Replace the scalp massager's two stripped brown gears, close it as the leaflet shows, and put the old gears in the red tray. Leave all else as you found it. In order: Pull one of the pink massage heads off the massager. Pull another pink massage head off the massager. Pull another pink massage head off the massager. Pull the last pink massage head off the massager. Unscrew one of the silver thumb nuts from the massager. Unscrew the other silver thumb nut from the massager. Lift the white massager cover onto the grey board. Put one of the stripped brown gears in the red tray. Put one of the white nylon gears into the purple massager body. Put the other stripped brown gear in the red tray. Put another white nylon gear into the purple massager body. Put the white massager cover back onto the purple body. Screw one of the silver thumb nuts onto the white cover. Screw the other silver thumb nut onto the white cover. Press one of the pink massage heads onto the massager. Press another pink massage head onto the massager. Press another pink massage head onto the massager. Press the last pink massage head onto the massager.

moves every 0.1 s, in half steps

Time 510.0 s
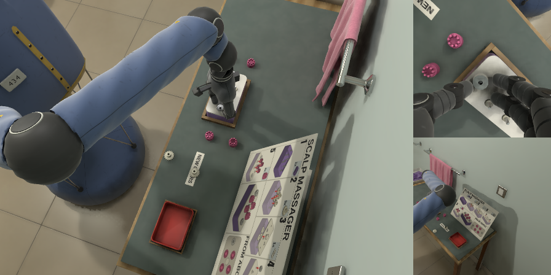C568 R502756381500600500464500593027t500475677i515524678m485524679e428640305

hold
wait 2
R498500502
hold
R500502502
R500502502
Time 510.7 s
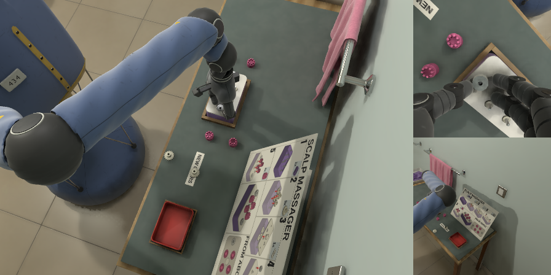C568 R502757381500600500464500593027t500475677i515524678m485524679e428640305

R498502502
R498502502
hold
hold
Rt500519495i500484494m500500499
Rt500520494i500483494
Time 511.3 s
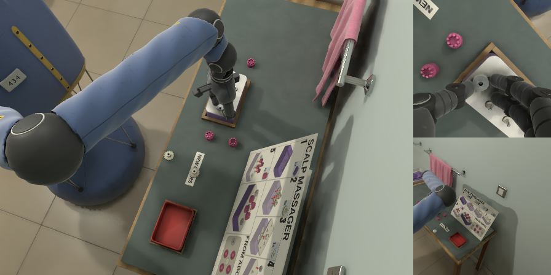C568 R502757381500600500464500593018t500480676i515518676m485524678e428640305

Rt500516496i500483494
Rt500513495i500484493
hold
Rt500513495
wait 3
R499500506499500504500
